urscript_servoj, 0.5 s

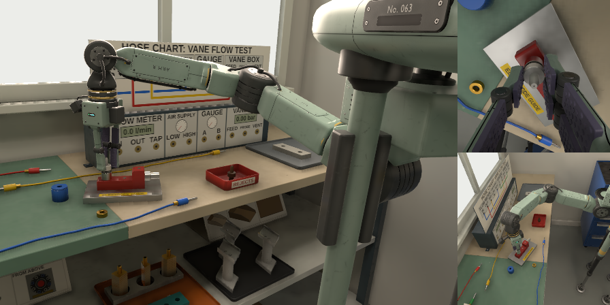R joints -21 106 -86 70 -76 99 35, 549 513 87, -1 0 -100, 84 -54 -1, 21. Torso joints 565. Base. Camera -348 444 392, 92 -24 -30, -24 -97 5
servoj([-0.3709, 1.8545, -1.4993, 1.2189, -1.3178, 1.7327, 0.6163])
rq_move(210)
set_torso([0.565])
set_base([0.000, 0.000, 0.0000])

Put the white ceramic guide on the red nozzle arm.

servoj([-0.3710, 1.8359, -1.4907, 1.2242, -1.3390, 1.7320, 0.6212])
rq_move(218)
set_torso([0.563])
set_base([0.000, 0.000, -0.0001])
